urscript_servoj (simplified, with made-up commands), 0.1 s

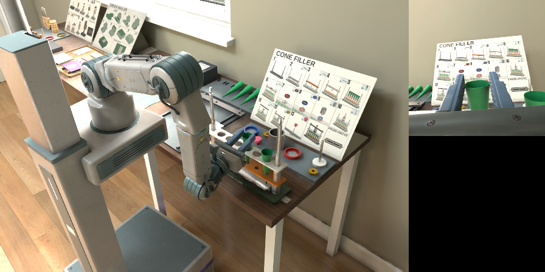R joints 96 68 5 118 -92 -98 -6, 273 -377 175, 97 -4 23, -4 -100 0, 34. Torso joints 539. Base. Camera -470 -913 832, 59 57 -58, 66 -75 -7
servoj([1.6760, 1.1896, 0.0953, 2.0615, -1.6105, -1.7079, -0.1019])
rq_move(176)
set_torso([0.539])
set_base([0.000, 0.000, 0.0000])

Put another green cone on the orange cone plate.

servoj([1.6729, 1.2255, 0.0911, 2.0357, -1.6126, -1.7067, -0.1117])
rq_move(185)
